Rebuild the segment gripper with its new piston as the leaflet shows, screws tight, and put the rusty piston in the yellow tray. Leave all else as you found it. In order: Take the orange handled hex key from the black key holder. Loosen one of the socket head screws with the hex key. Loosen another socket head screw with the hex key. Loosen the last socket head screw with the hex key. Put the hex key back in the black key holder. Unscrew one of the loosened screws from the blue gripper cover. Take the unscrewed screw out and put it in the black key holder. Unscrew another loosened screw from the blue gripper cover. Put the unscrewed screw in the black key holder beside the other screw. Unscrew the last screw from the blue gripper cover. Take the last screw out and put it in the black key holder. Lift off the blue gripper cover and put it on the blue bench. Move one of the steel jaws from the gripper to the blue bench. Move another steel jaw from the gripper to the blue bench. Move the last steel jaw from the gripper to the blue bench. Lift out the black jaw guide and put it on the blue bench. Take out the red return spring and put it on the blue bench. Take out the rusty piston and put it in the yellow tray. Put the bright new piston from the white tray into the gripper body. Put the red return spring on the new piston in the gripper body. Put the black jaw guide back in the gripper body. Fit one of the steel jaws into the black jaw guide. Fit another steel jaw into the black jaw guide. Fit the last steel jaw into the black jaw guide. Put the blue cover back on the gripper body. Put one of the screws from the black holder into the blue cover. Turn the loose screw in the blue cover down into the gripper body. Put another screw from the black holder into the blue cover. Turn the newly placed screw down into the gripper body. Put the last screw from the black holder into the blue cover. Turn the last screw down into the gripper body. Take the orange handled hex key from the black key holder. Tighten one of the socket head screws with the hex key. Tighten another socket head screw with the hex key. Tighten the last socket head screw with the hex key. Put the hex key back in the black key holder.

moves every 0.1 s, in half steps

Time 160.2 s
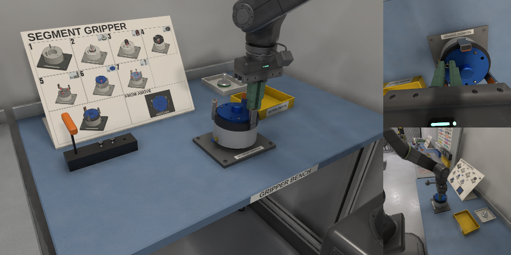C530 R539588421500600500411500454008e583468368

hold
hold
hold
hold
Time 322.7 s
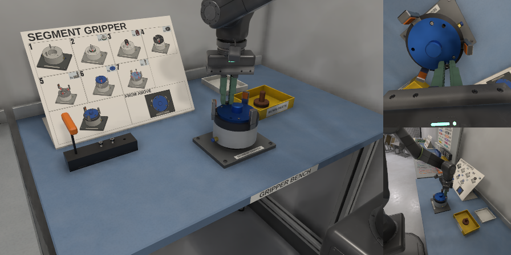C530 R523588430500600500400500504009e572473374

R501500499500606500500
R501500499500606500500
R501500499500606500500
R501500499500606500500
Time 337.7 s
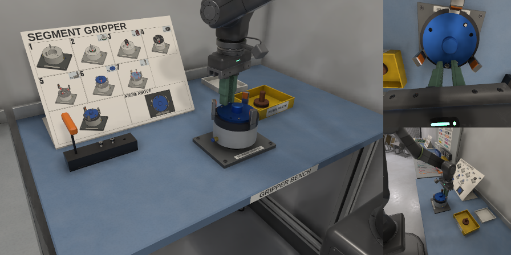C530 R524587429500600500428500430015e572473374

hold
hold
R503498500
hold
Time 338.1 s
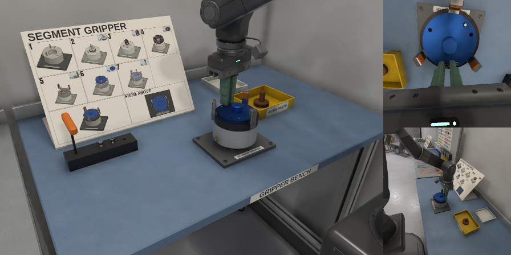C530 R524588430500600500428500431010e572473374

hold
R501498499500506500500
R501498499500544500500
R501498499500584500500
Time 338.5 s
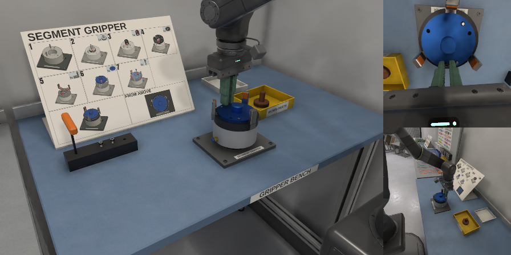C530 R524588430500600500419500441008e572473374

R501498499501602501500
R501498499501604501500
R501498499500606500500
R500498500500606500500
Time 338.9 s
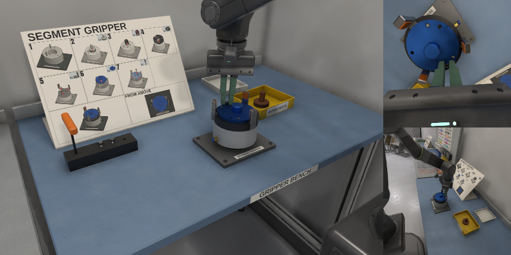C530 R523588429500600500401500514008e572473374

R501498499500606500500
R501498499500606500500
R501498499500606500500
R501498499500606500500
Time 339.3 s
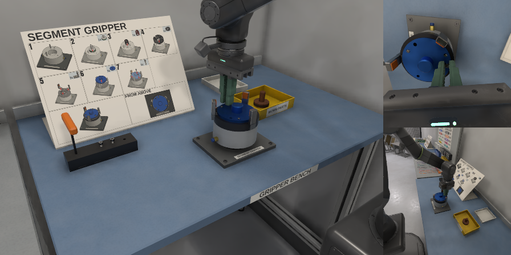C530 R523588429500600500433500574008e572473374

R500498500499606501500
R500498500499606501500
R500498500500606500500
R500498500500606500500
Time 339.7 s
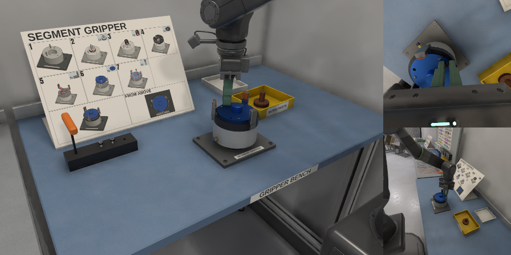C530 R523588430500600500515500599008e572473375

R500498500500606500500
R501498501500606500500
R503498500500606500500
R503498500501606501500
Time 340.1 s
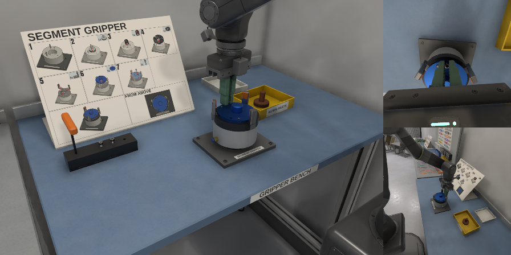C530 R523588430500600500581500559008e572473375

R503498500501606501500
R501498499500606500500
R501498499500606500500
R501498499500606500500
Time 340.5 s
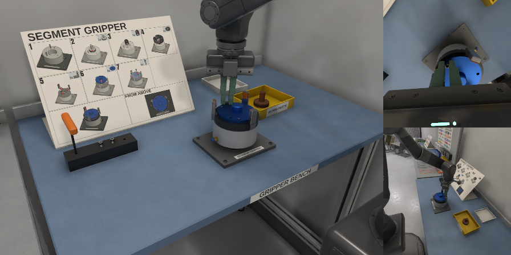C530 R523588430500600500599500484008e572473375

R501498499500606500500
R501498499500606500500
R501498499501604501500
R501498499501606501500
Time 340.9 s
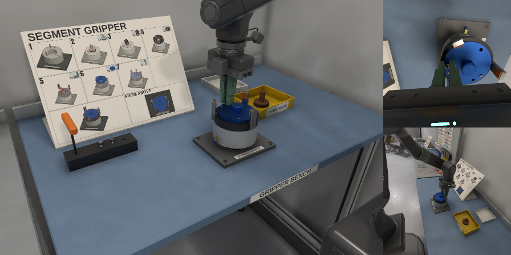C530 R524588430501600500559500419008e572473375

R501498499501606501500
R501498499500606500500
R500498500500606500500
R500498500500598500500
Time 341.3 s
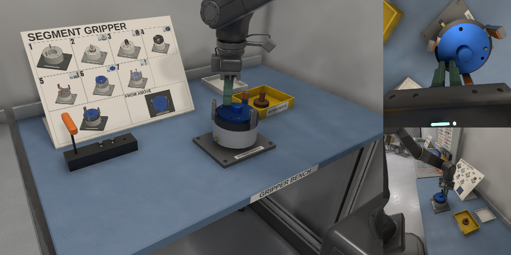C530 R524588430501600500484500401008e572473375

R500498500501562501500
hold
hold
hold
R500498500500500500514
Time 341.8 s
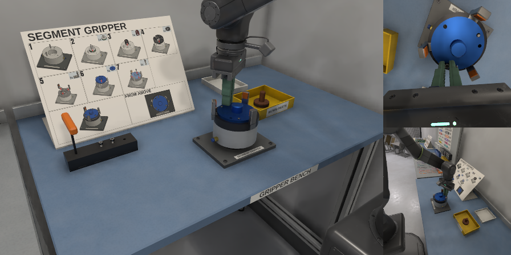C530 R524588429500600500457500410008e572473374

R500498500500500500512
hold
hold
hold
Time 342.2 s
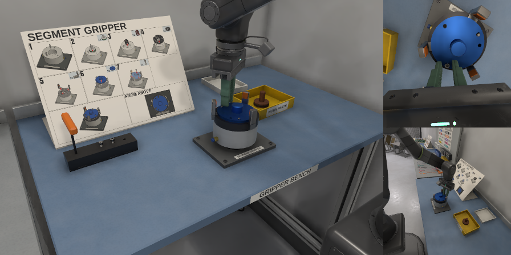C530 R524588430501600500457500410020e572473375

hold
R501486499501496501500
R500462497501490501500
R489452495500468500500
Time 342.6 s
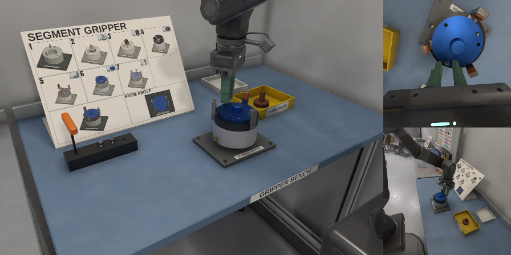C530 R523584430500600500460500408020e574472373

R470460491500438500500
R450474489500412500500
R437484485499398499500
R432494482499392499500
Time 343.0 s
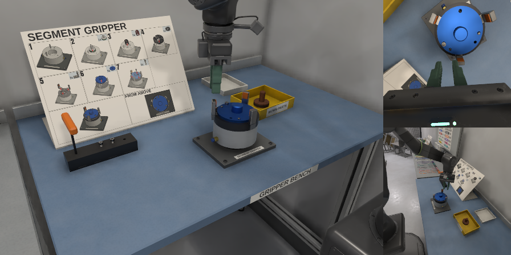C530 R513578427500600500518500402020e571473372

R430500481500390500500
R432502479499390501500
R432506479499390501500
R429510479499390501500
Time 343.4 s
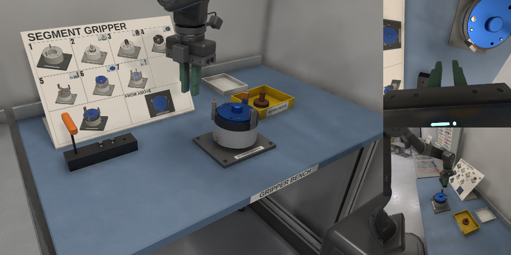C530 R498579423500600500584500446020e562477372

R429512479501390501500
R430512481501390501500
R432510482500390500500
R432512482500390500500
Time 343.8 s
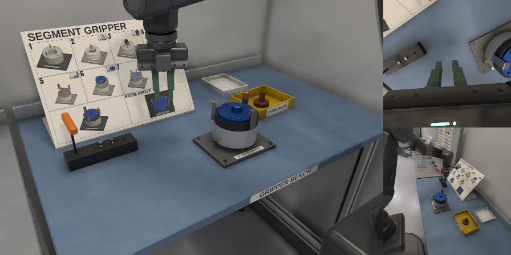C530 R484581419500600500599500515020e552483372

R433516481499390501500
R436520480499390501500
R437522482500390500500
R436526483500390500500
